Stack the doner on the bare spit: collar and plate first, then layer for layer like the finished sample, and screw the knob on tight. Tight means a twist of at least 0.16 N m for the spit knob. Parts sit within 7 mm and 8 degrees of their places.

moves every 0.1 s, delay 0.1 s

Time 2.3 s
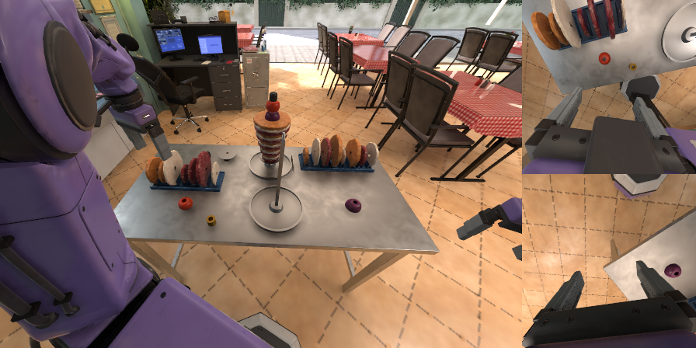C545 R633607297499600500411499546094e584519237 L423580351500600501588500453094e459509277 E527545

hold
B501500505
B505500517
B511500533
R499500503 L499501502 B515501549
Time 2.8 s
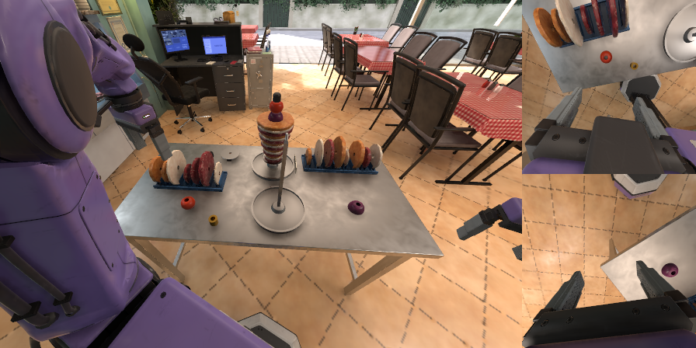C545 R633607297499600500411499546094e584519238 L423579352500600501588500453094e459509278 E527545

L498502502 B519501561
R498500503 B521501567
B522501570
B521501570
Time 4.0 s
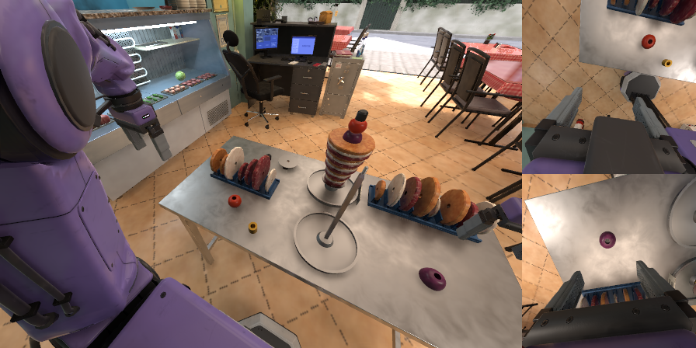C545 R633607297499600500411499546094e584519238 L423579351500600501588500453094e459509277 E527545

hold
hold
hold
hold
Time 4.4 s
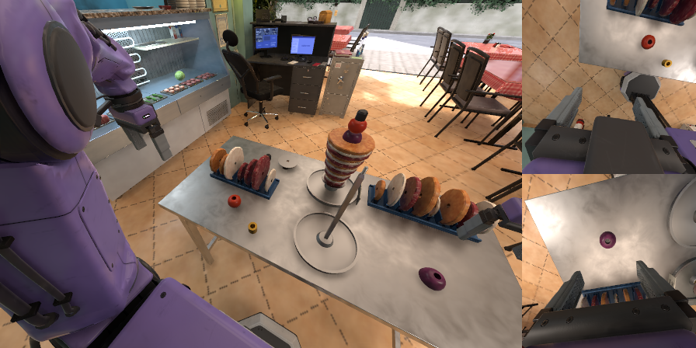C545 R633607297499600500411499546094e584519237 L423580351500600501588500453094e459509277 E527545

E494500
E473500
E443500
E416500
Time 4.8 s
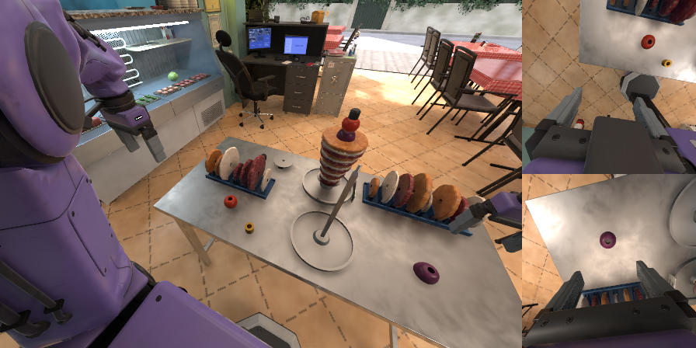C545 R629607304499600500409499540094e583519242 L417580347500600501591500458094e457509275 E524545

E407500
E420500
hold
hold
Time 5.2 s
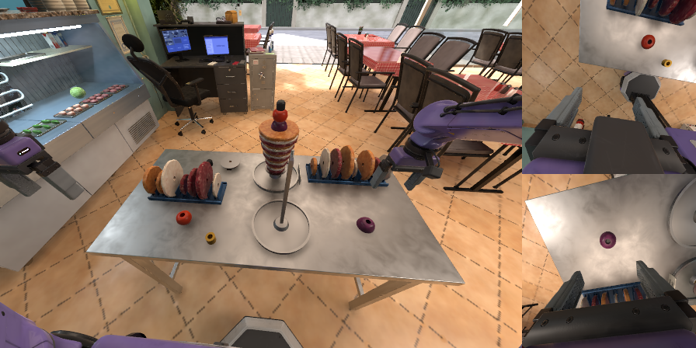C545 R595607346499600500400499506094e575519272 L381580311500600501600500492094e445509258 E503545

hold
hold
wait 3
L501501500500499500500
L503503500499498499500e504502507
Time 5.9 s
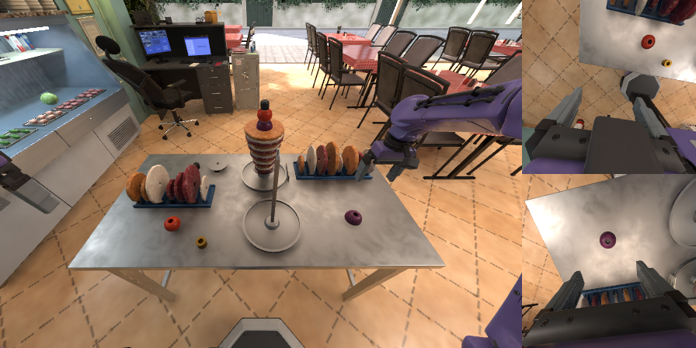C545 R589607351499600500400499501094e573519276 L378580305500600501600500497094e443509255 E500545

L507508500498494497500e504503510
L511512500497491495497e502503511
L515516501496487493500
L517519501495484491500
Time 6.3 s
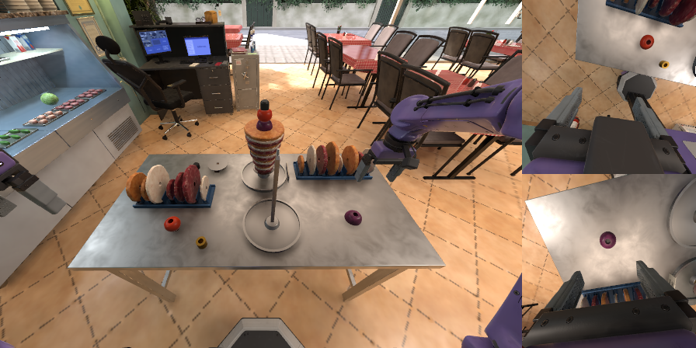C545 R589607351499600500400499501094e572519276 L380582306503600499600497504091e445510258 E500545

L519521501495483490500
L520522502495483490496
L521522502495483490500
L522523502494482490500
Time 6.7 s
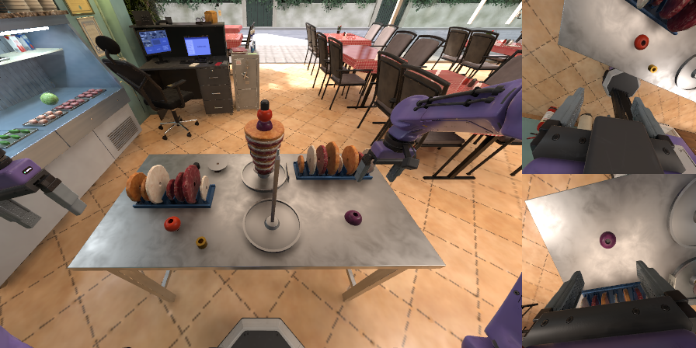C545 R589607351499600500400499501094e573519276 L387590306516599494596486525087e443511262 E500545

L521521502494482490500
L521520502495483491496
L520520502495483491500e495504510
L520520503495483491500e495505510
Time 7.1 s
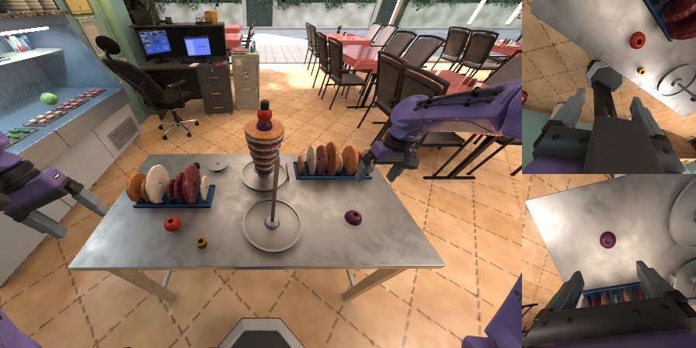C545 R589607351499600500400499501094e573519276 L395598307529595492585478548083e441512266 E500545

L521521503495482490500e492505510
L521520504495482490497e491504508
L520520503495482490507
L520520503495483490500
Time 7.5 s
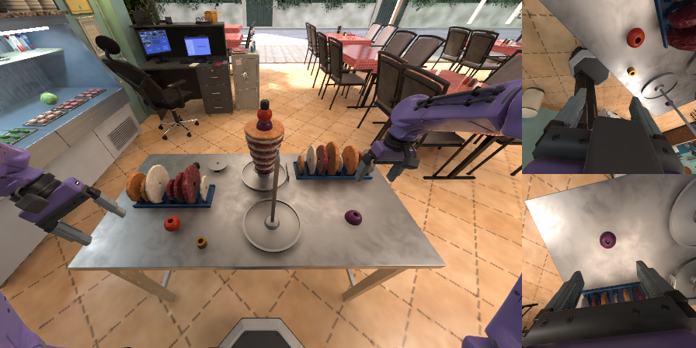C545 R589607351499600500400499501094e573519276 L402606308542590494569472567080e439514269 E500545

L520521504495483490500
L521522504495483491496
L521521505495482491500
L521520505495482491500e491505509
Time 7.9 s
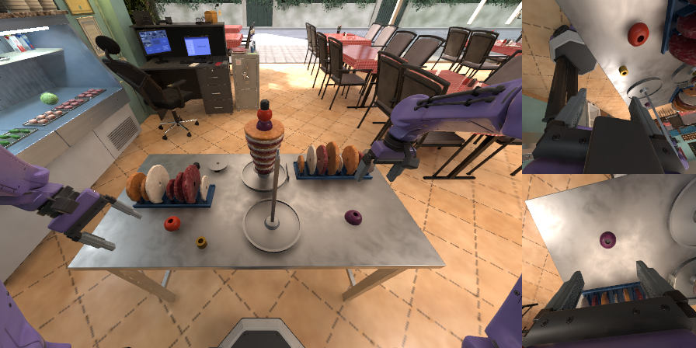C545 R589607351499600500400499501094e573519276 L410614310554584499548470583076e434515272 E500545

L520519504495482490500e489506509
L519519504495483490497
L519520504495483490507
L518520504494483491500
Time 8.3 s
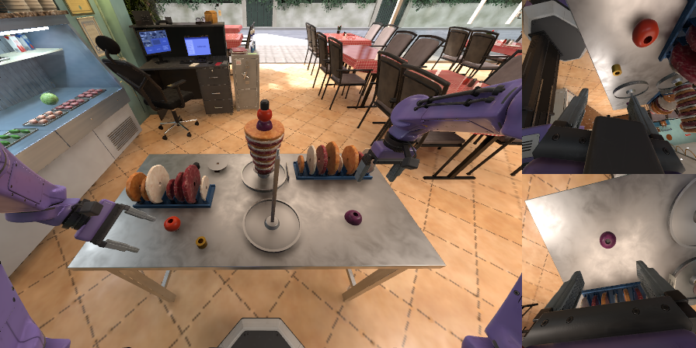C545 R589607351499600500400499501094e572519276 L418621311564577507524472593073e430517275 E500545

L519521503494483491500
L518520504495482491496
L518521504495482491500e484509510
L518520505495482491500e484510510
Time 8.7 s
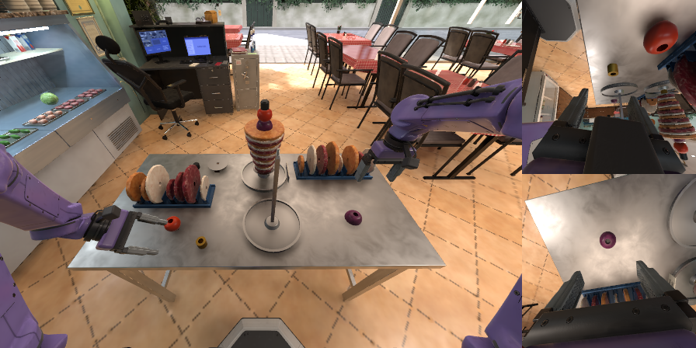C545 R589607351499600500400499501094e573519276 L425629313570569516499478598069e424520278 E500545

L518520504495483491500e483511509
L518518505495483490496e481512507
L517518505495483490500e480513507
L516518505495483491500e480514508
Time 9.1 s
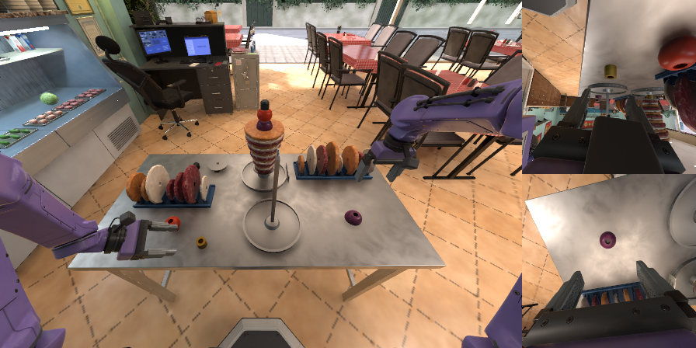C545 R589607351499600500400499501094e573519276 L431637314573562528475486596065e418524282 E500545

L514517504495484492500
L512515503496487493500
L509510502497491496500
L505506501499495498500
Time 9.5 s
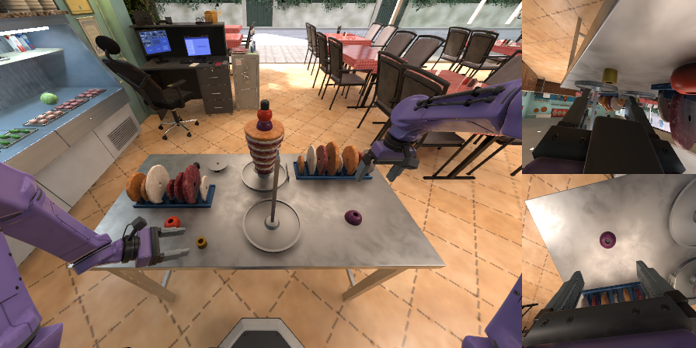C545 R589607351499600500400499501094e573519276 L436643316573557538457495590065e410530285 E500545

L502502501
hold
L500500500500500500500
hold
hold
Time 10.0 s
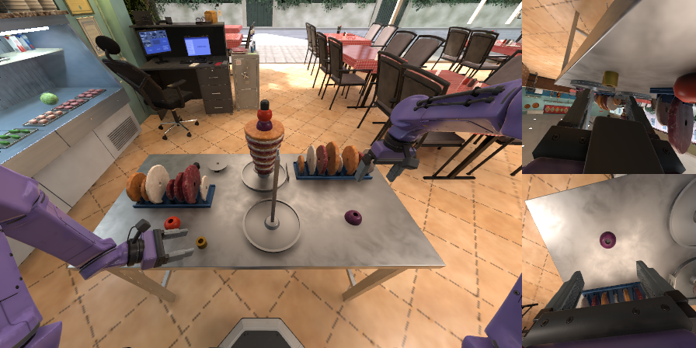C545 R589607351499600500400499501094e573519276 L438645316572555542451498587065e408531285 E500545

L501502500500500500503
L502504501500500500495
L506508503500500500495
L510511505500500500496
L514515507
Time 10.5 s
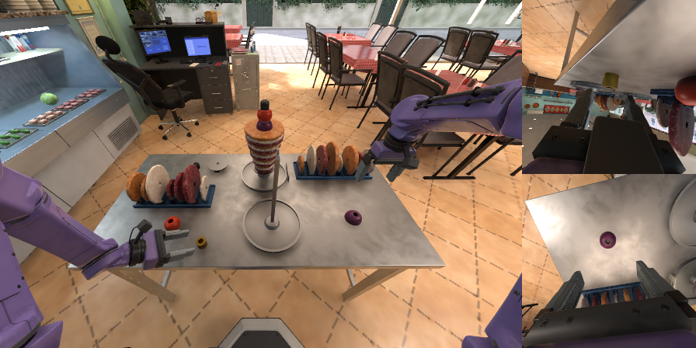C545 R589607351499600500400499501094e573519276 L439647317572555542451498587063e408533286 E500545

L515516508e501515513
L514516509e503514513
L512513508500500500504
L509510505
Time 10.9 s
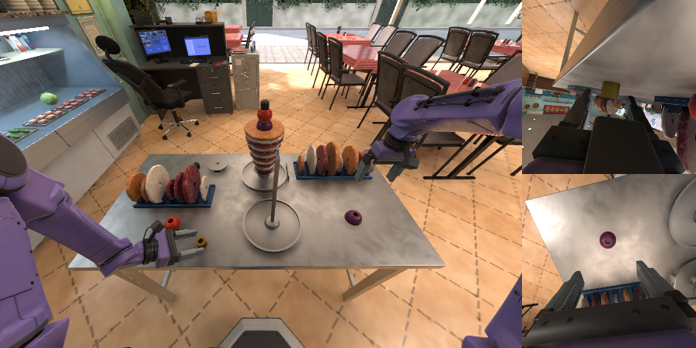C545 R589607351499600500400499501094e573519276 L445652320572555542451498587063e408538291 E500545

L504506503500499500495
hold
hold
hold
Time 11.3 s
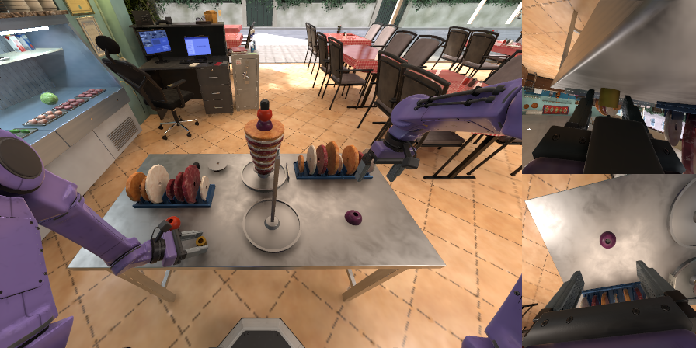C545 R589607351499600500400499501094e573519276 L447655321572555542451498587052e408540293 E500545

L501500500500500500495
hold
L500500500500500500495
hold
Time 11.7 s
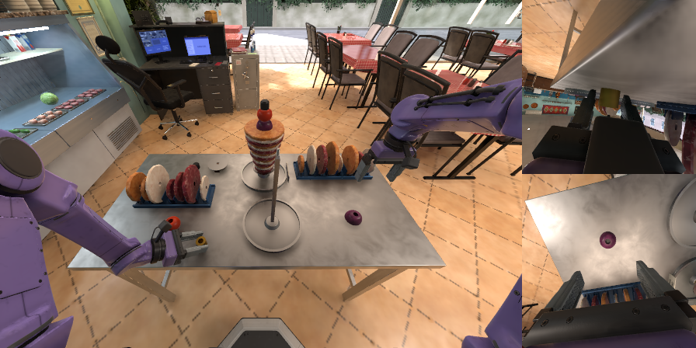C545 R589607351499600500400499501094e573519276 L447655321572555542450498587047e408540293 E500545

L500500500500500500495
hold
L500500499500500500495
hold
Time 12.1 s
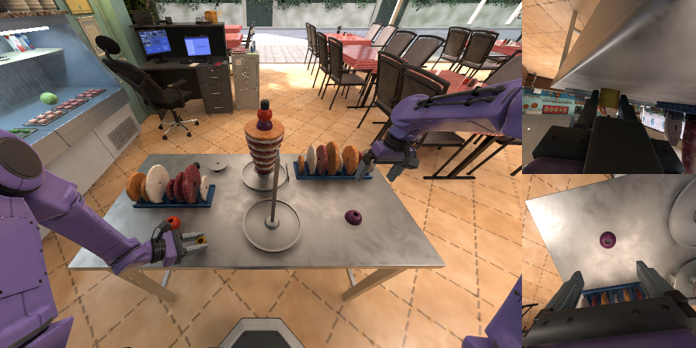C545 R589607351499600500400499501094e573519276 L447655321572555542450498587037e408540293 E500545

L500500500500500500495
L500500500
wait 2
L500497500
L500493500
L501482500500501500500
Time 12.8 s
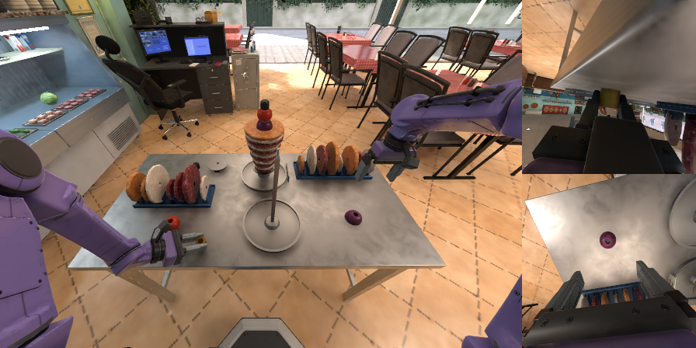C545 R589607351499600500400499501094e573519276 L447655321572555542450499587033e408540293 E500545

L503470501e513472484
L508459503500503500500e520464478
L513454505500505500500e524462473
L520453508500508500500e526465471
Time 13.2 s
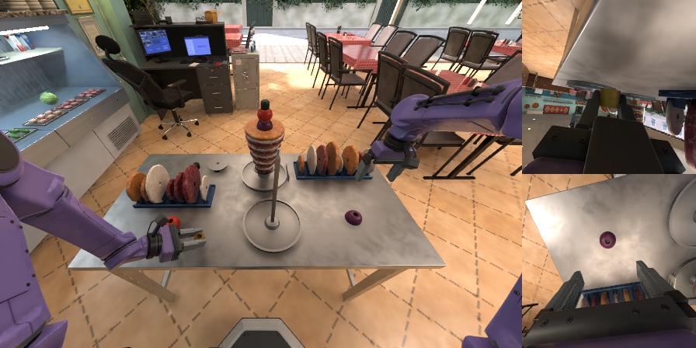C545 R589607351500600500400500501094e573519276 L448645322573555541452499587033e412531287 E500545

L524454511500510500500e526470471
L527454511500510500500e525474471
L528453510500510499500e523477471
L528452510500511499500e521481472
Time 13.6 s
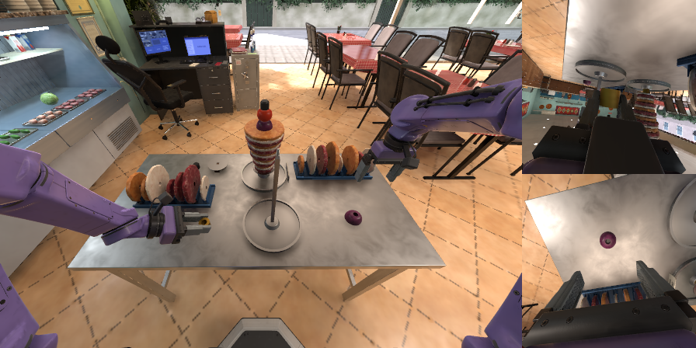C545 R589607351499600500400499501094e573519276 L456628325576556532462499592033e422519276 E500545

L528452510501511499500e518484474
L527452511501511500500e515487476
L527452511500510500500e512490479
L526452511500510499500e510493482
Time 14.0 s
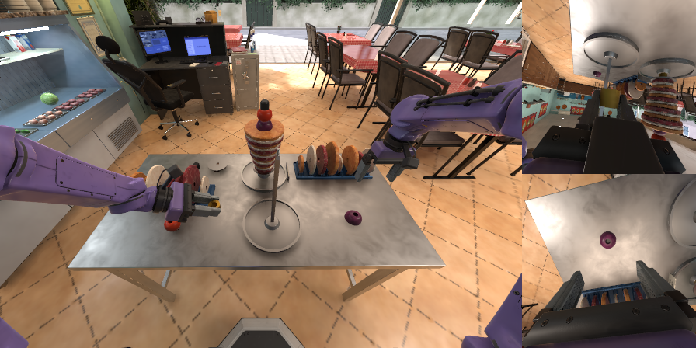C545 R589607351499600500400499501094e572519276 L467610329580556522475498597033e430512266 E500545

L526452509500510499500
L527452510500511499500
L528452510500511499500
L528452511500511499500e504499499
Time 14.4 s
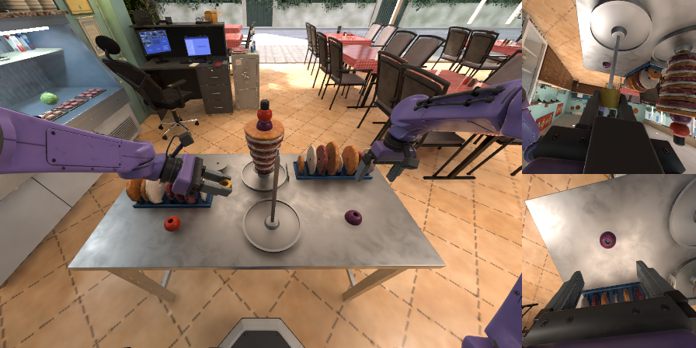C545 R589607351499600500400499501094e572519276 L477592333582556511488499599033e433510260 E500545

L527452511501510499500e505500502
L527453511501510500500e504502506
L526455510500510499500e501503510
L527460509500509499500e503505512
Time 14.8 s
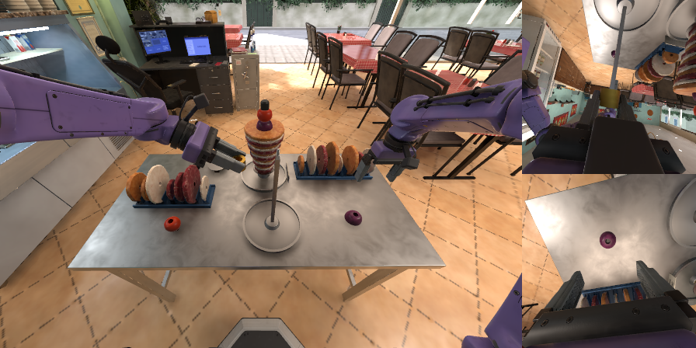C545 R589607351499600500400499501094e572519276 L487575337583556499502498600033e434510260 E500545

L529466508500508499500e506505513
L533478505e511504510
L536488501500503499500e514502506
L534496498
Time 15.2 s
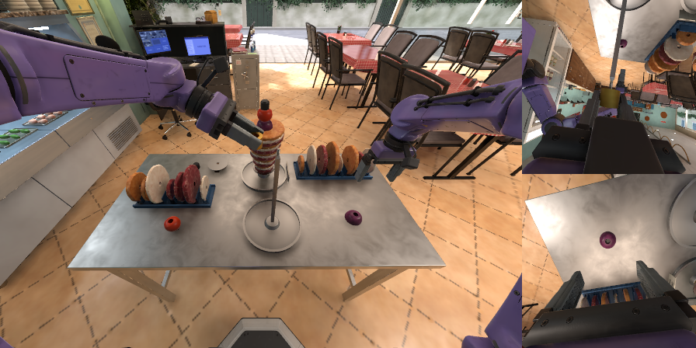C545 R589607351500600500400500501094e573519275 L498562340582556490513499599033e437512264 E500545

L529499497
L519501498
L510501498
hold
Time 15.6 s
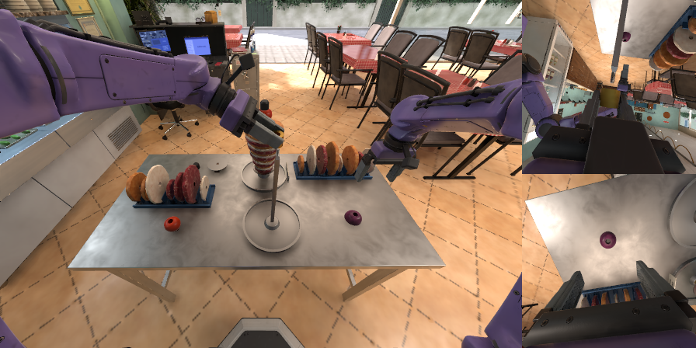C545 R589607351499600500400499501094e572519276 L510561339583555489514499599033e441512265 E500545

hold
L500499500
hold
hold
L500501499
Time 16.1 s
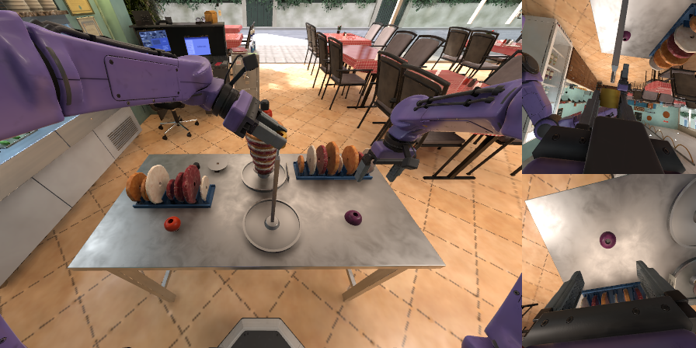C545 R589607351499600500400499501094e573519276 L511561339583555489514499599033e442512265 E500545

L499502499
L499505500
L499509500
L500514500500499500500
